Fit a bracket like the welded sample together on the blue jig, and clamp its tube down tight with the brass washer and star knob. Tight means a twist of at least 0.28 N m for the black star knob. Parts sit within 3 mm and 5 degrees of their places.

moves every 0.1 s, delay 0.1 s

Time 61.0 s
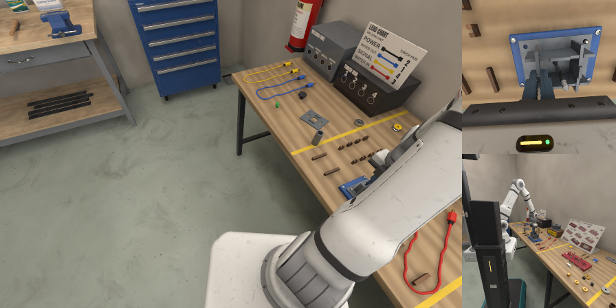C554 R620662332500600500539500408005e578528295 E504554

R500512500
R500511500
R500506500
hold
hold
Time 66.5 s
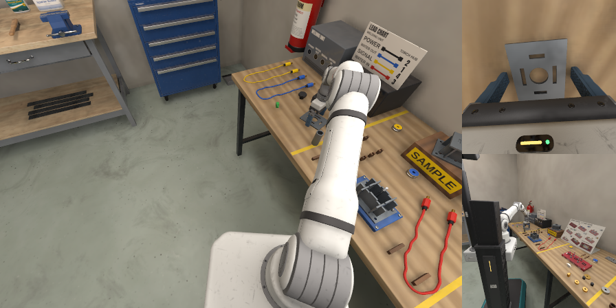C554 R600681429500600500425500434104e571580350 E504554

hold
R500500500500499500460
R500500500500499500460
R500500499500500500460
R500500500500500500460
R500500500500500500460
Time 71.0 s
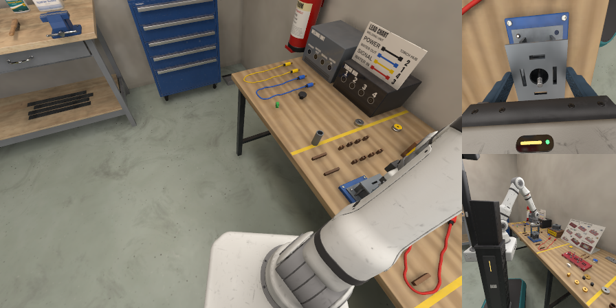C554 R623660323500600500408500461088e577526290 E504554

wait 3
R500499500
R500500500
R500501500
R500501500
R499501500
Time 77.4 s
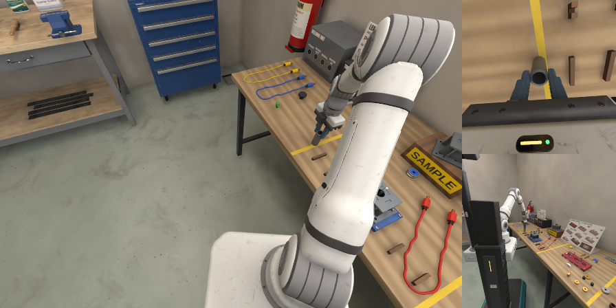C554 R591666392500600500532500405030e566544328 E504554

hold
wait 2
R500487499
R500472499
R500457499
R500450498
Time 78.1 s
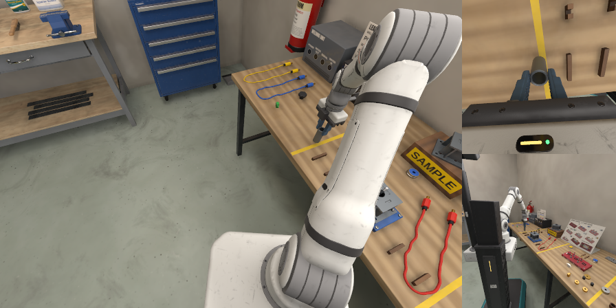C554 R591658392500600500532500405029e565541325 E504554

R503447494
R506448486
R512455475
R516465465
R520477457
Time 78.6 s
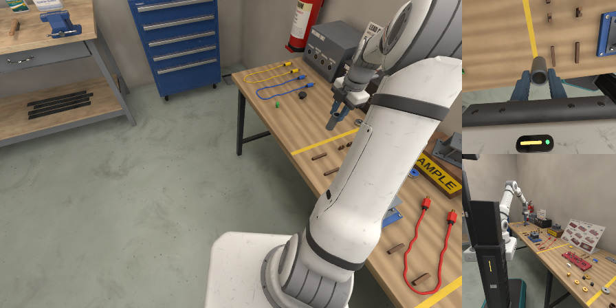C554 R595633385500600501533501405029e561530311 E504554

R522487452499501500500
R523493450
R523496450
R523497450
R523496450
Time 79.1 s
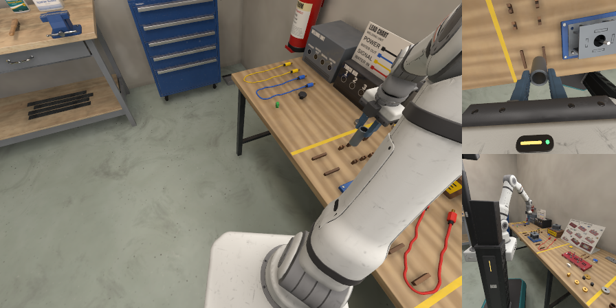C554 R607627359500600500532500405029e561522294 E504554

R523496450
R523497450
R523498451
R522500455
R517509464
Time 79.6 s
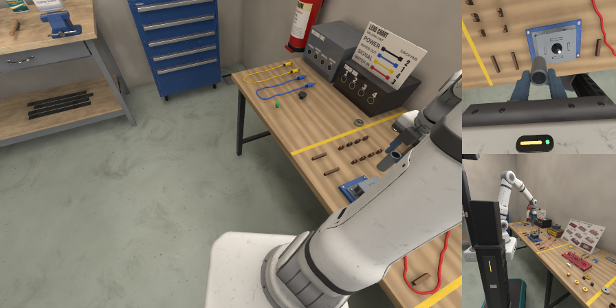C554 R619626333500600501532501405029e559518281 E504554

R513519474
R507531486
R503536495
R501532499
R500523500
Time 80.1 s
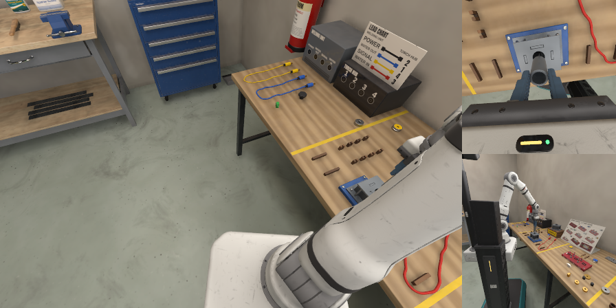C554 R623639324500600500532500405029e565520281 E504554

R500512500
hold
hold
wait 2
R500502500
R500505500
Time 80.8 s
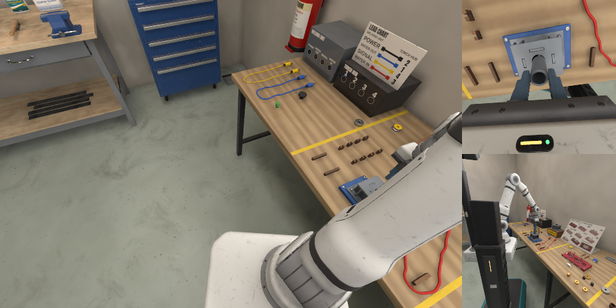C554 R623644324500600500532500405029e568521283 E504554

R500505500
R500503501
R500502500
R500502500
R500502500
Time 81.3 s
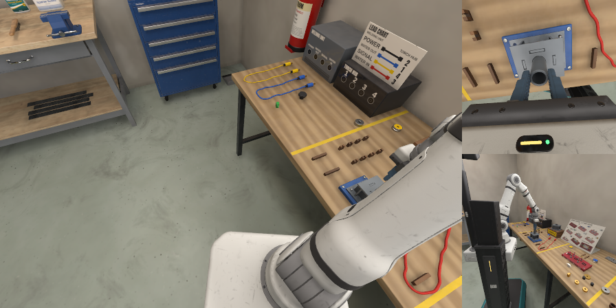C554 R623646324500600500532500405029e570522284 E504554

R500502500
hold
R500500500
hold
hold
R500509500
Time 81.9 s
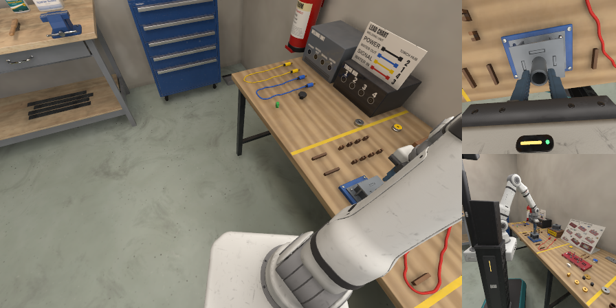C554 R623647324500600500532500405029e570522285 E504554

R500518500
R500523500
R500522500
R500520499
R500516500
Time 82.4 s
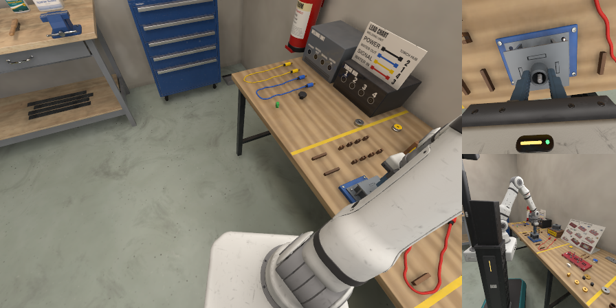C554 R623657324500600500532500405029e576525289 E504554

R500509500
hold
hold
R499502500500500500515
hold
hold
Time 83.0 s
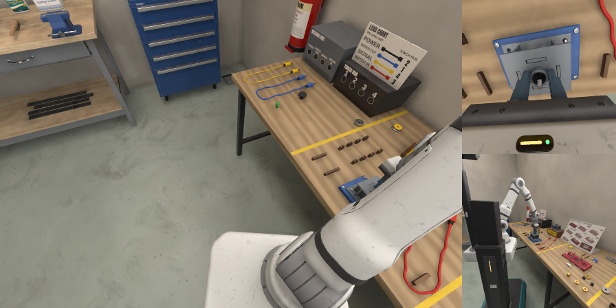C554 R623660324500600500532500405029e578527291 E504554

hold
hold
hold
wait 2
R500488500
R500475500
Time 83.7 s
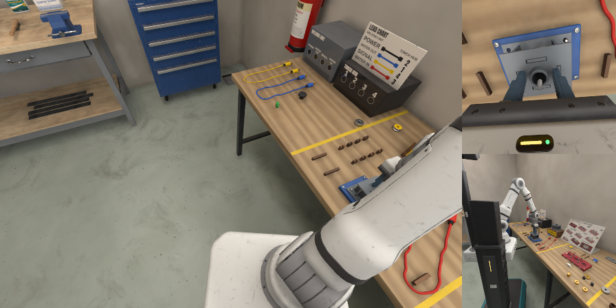C554 R623661324500600500532500405044e578527291 E504554

R500464499
R500460499
R500462500
R500469500
R500483500
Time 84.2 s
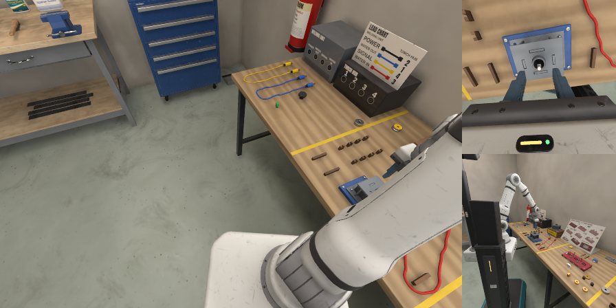C554 R623643324500600500532500405044e568521283 E504554

R500494500
hold
hold
B499500499
B494500490
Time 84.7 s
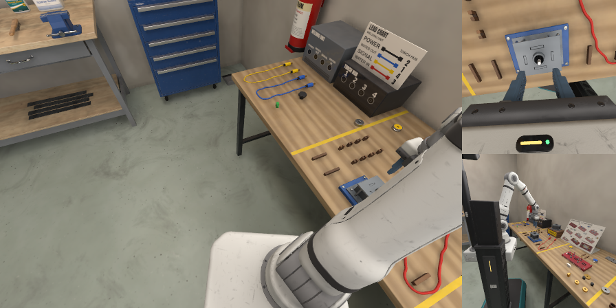C554 R623639324500600500532500405044e566520281 E504554

B486500472
R501499498 B477501451
B470501433
R501500498 B468501421
B470501415
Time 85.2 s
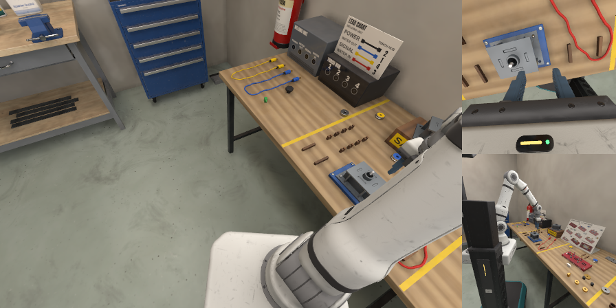C554 R623639324500600500532500405044e565520284 E504554

B475502421
B483502437
B493502459
R499501503
hold
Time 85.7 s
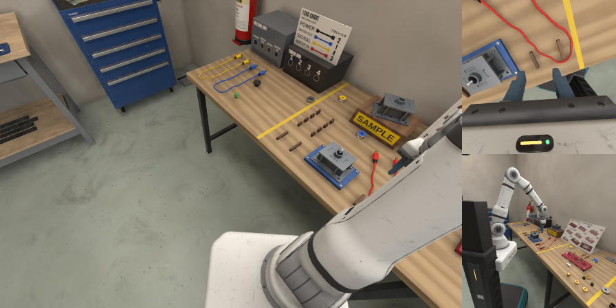C554 R623639323500600501532501405044e565520281 E504554

hold
hold
hold
hold
B500500500 E497500
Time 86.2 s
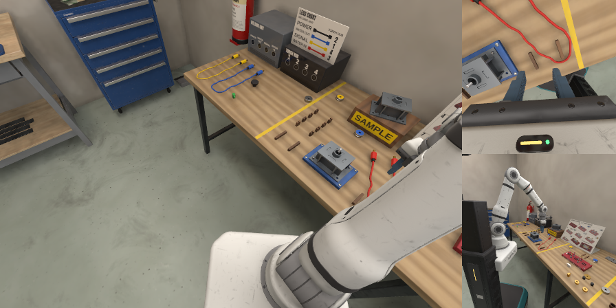C554 R623639324500600500532500405044e566520281 E504554

E482499
E455496
E421493
E389490
E365489
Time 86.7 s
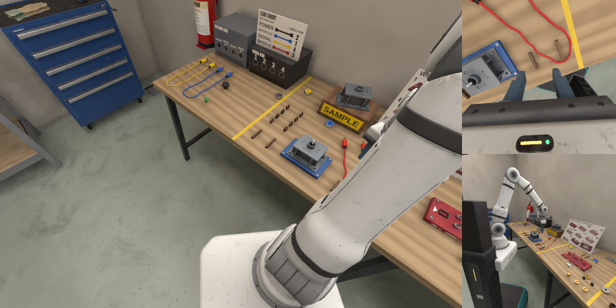C553 R601639347500600500550500414044e554520294 E492553

E352488
E352488
E364488
E387490
E419493
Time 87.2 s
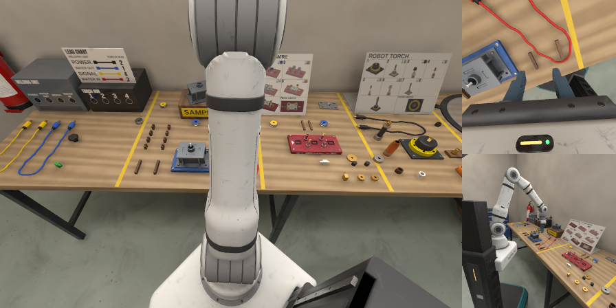C549 R494641385500600500596500471044e495521313 E449549

hold
hold
hold
hold
hold
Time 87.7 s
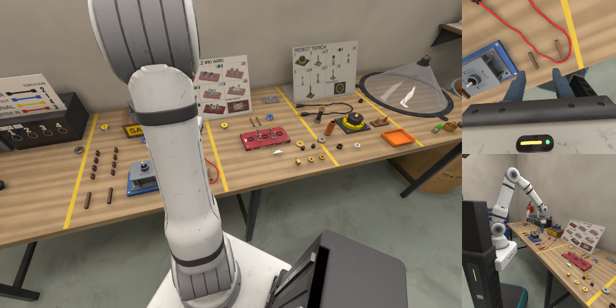C548 R460641380500600500600500493044e477522310 E436548

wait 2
R513500505500499500514
R527501510500497500500
R540502515500496500500
R547502518500496500500
R552502519500495499500
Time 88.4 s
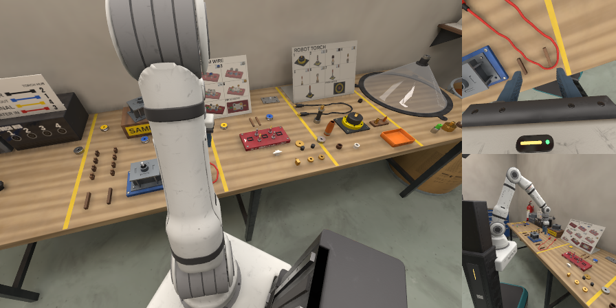C548 R473642384499600500600501497058e480522313 E436548

R554502520500495499500
R553502520500495499500
R553502520500494499500
R554502520500494499500
R554502520500495499500
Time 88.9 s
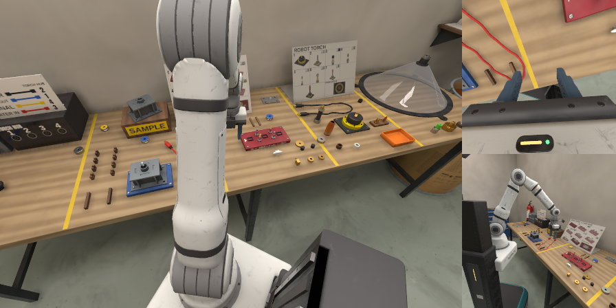C548 R501643395499600500600501507058e490526321 E436548

R553502520500495499500
R553502520500495499500
R553502520500495500500
R553502520500495500500
R553502520500495499500
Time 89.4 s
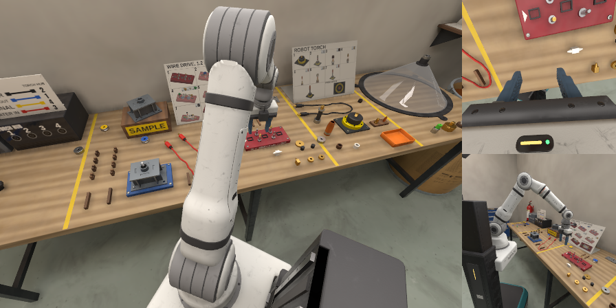C548 R529644406499600500599501516058e503533331 E436548

R553502520500495499500
R553502520500495499500
R553502520501495499500
R553503520501494499500
R552504520500494499500
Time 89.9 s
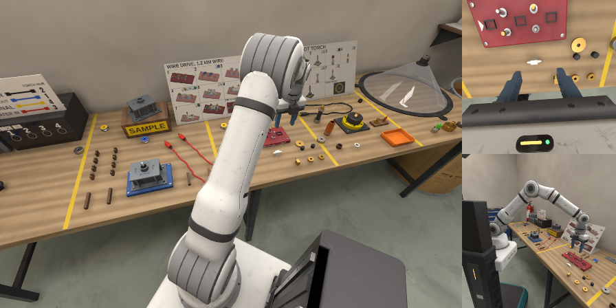C548 R557645417500600500597500526058e517545341 E436548

R550512519500495499500
R547521518500495500500
R538534514500495500500
R527544511501496499500
R515547506501498499500
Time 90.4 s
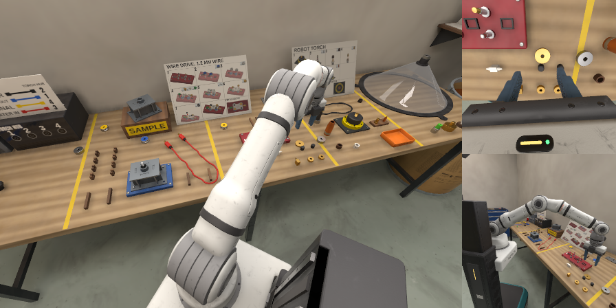C548 R581656426499600499594501535058e532566351 E436548

R506543503
R501535501
R499525501
R499513500
hold
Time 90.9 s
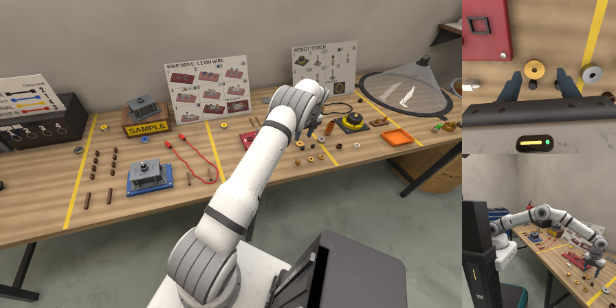C548 R584675427500600500593500536058e537579355 E436548

hold
hold
R500500500
hold
R498504498500500500491
R495510495
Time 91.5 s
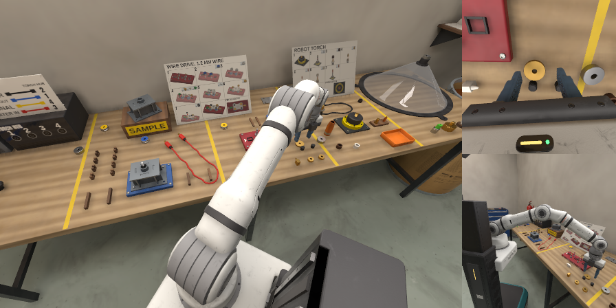C548 R584675427500600500593500536058e537579355 E436548

R494515495
R497516497
R499513499
R500507500
hold
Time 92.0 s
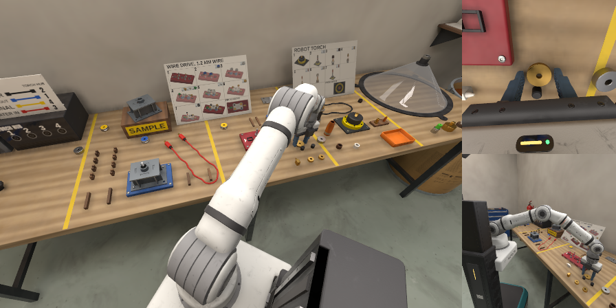C548 R582682425500600500593500536049e537580356 E436548

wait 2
R500500500500500500460
R500500500500500500460
R500500500500500500460
R500500500500500500460
R500500500500500500490
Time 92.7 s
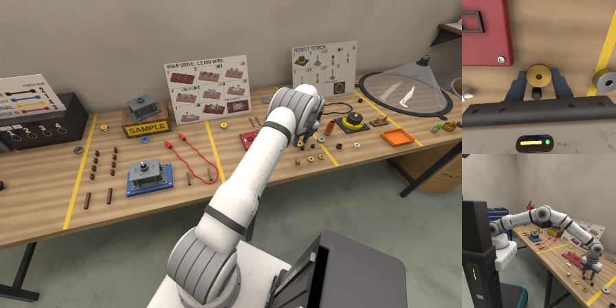C548 R582683425500600500593500536041e537580356 E436548

R500500500500500500490
R500500500500500500490
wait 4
R500486500
R500471500
R499455499
R498448498
R492444497
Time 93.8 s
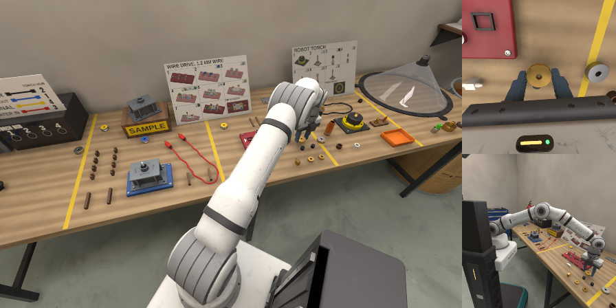C548 R582672425500600500593500536041e535574354 E436548

R483447495
R469457491
R458469487
R450482484
R446492483
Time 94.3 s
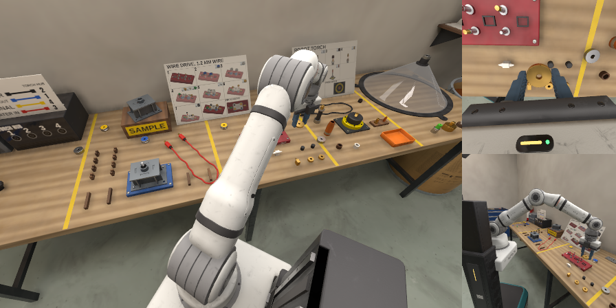C548 R570648421500600501593499536041e526555346 E436548

R445498483
R445499483
R445499483
R445499483
R444500483
